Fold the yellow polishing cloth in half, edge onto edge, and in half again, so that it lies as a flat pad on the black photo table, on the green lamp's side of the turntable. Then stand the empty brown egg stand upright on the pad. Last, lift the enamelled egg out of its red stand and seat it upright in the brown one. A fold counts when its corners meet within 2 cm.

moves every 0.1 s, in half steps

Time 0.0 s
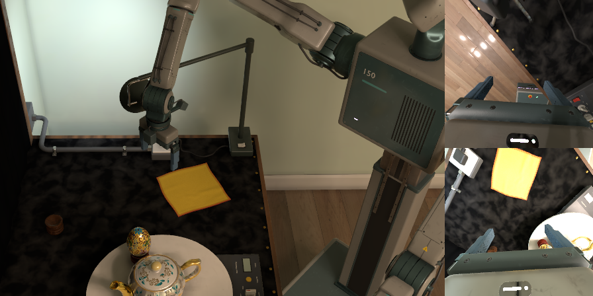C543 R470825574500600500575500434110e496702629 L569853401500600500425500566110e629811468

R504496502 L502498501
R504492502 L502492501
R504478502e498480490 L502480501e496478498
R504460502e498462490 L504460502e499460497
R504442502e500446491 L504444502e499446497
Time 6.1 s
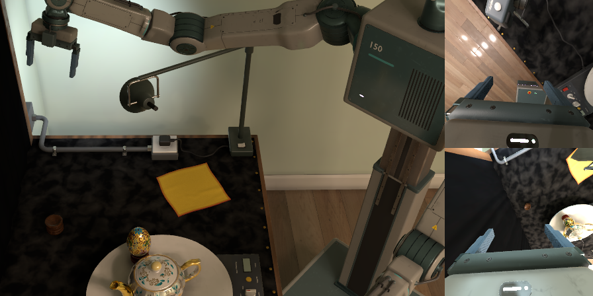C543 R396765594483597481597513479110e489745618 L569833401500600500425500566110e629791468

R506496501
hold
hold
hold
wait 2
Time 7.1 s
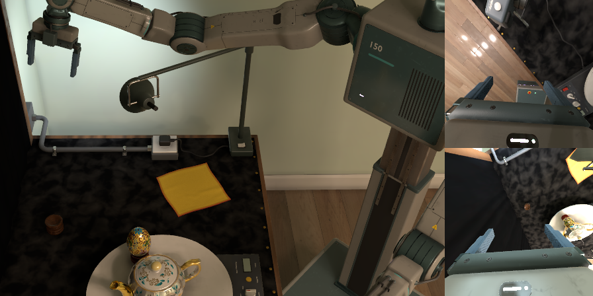C543 R397765594483597481597513479110e489746619 L569833401500600500425500566110e629791468

hold
hold
R520524467503498499494
R534552436503498497488
R546576409
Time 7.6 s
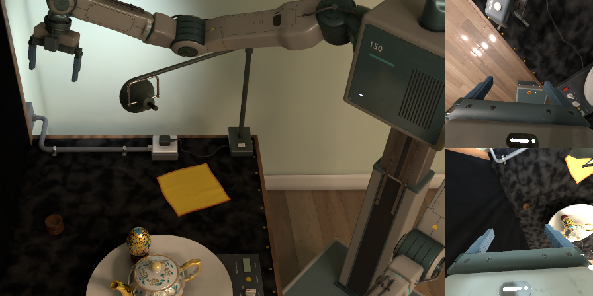C543 R399768590484597481597512479110e490749618 L569833401500600500425500566110e629791468

R546578405503500497481
R547580403503500497500
R548578405504500495492
R548578405
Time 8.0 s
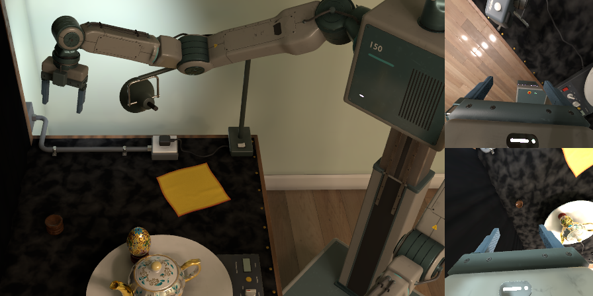C543 R406783573485598484597511480085e494761613 L569833401500600500425500566110e629791468

R549578408503500497494
R551580409503500497500
R554582412504500495493
R555584419504498495500
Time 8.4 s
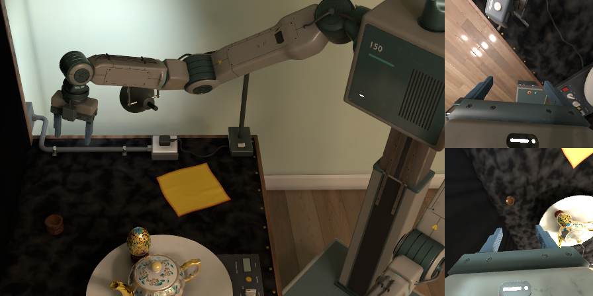C543 R415798557488598486597509480072e499771604 L569833401500600500425500566110e629791468

R560588426504498495493
R568592439504500495500
R574596450504500495493
R579596466504500495500
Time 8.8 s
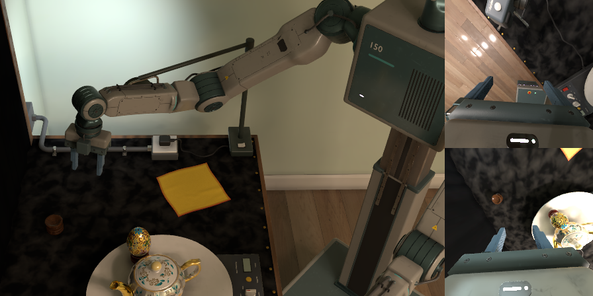C543 R425814545491599489598507481058e506782598 L569833401500600500425500566110e629791468

R582596480504500495494
R586596495504500495500
R589594508504500495495
R591592522504500495500
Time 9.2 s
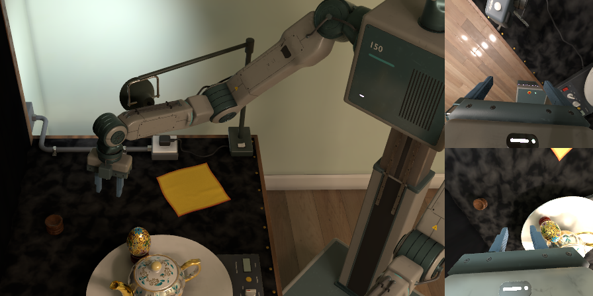C543 R440832543493599492598505481047e515793601 L569833401500600500425500566110e629791468

R590588535503498497495
R588584547503498497500
R589580556504500495496
R588574562504500495500
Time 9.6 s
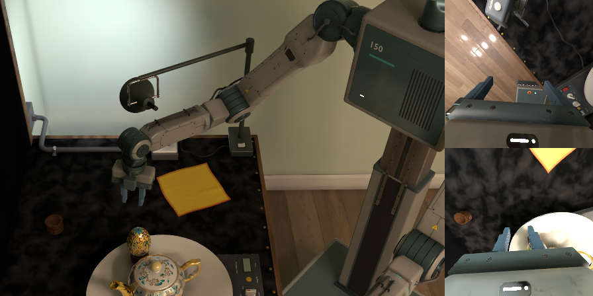C543 R455847550495600494598504481038e526801613 L569833401500600500425500566110e629791468

R586572566504500495496
R585572570503500497500
R585572570504500495495
R585572570
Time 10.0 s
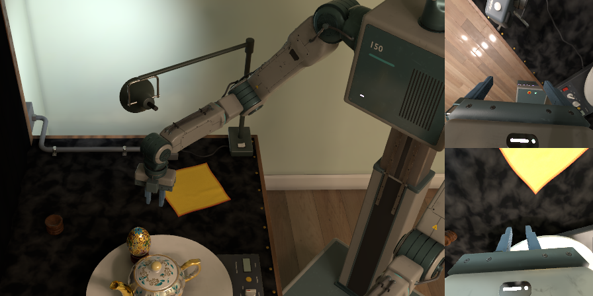C543 R469861562497600497598502481029e536805627 L569833401500600500425500566110e629791468

R585570570504500495496
R586572571
R582566566503500497500
R558546546
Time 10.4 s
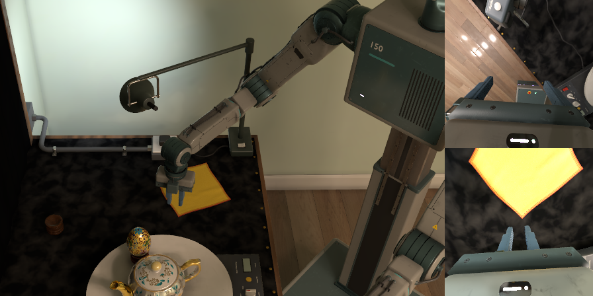C543 R482872573499600499598501481025e547807639 L569833401500600500425500566110e629791468

R529520522
R508504506
R503498499501500498500
hold
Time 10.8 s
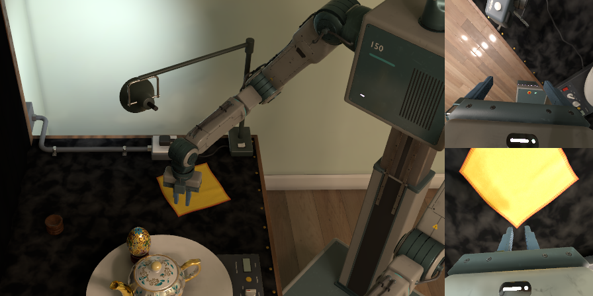C543 R487877577500600500598500481025e549807642 L569833401500600500425500566110e629791468

hold
R501520512
R503542521
R504556524
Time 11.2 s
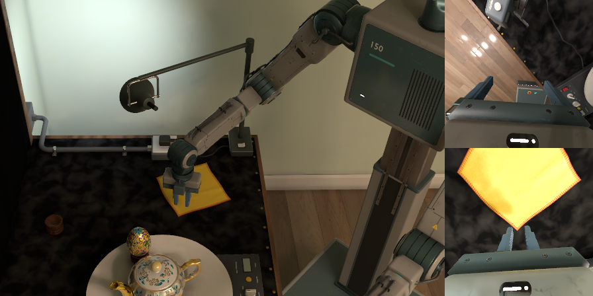C543 R487880578501600500598499481025e550807642 L569833401500600500425500566110e629791468

R502552519
R501542512
R500532504
R502518501501500503500
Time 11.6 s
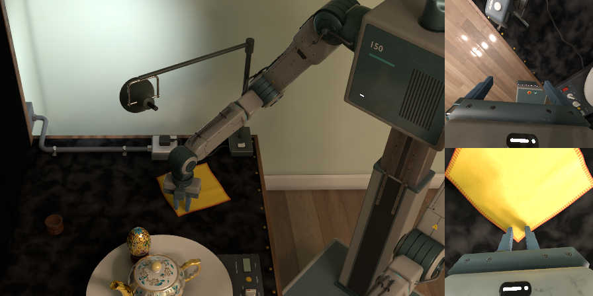C543 R487888581501600500598499481025e551808640 L569833401500600500425500566110e629791468

hold
hold
hold
R502504496
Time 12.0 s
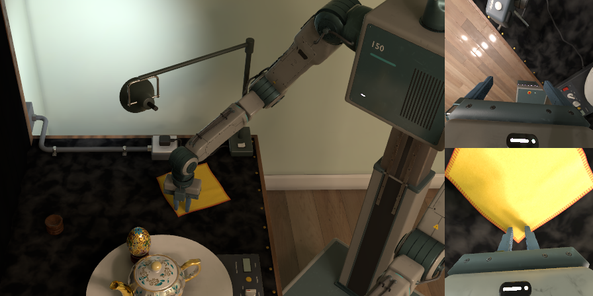C543 R487889581500600500598501482025e552809639 L569833401500600500425500566110e629791468

R501502489
R495502472
R490502454
R487502443
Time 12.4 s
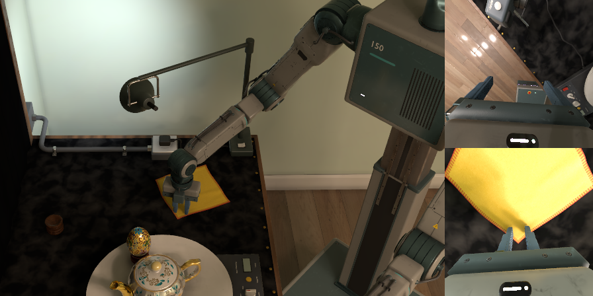C543 R486889577500600501598500482025e551810636 L569833401500600500425500566110e629791468

R486502439
R486502439
R488502440
R486502439
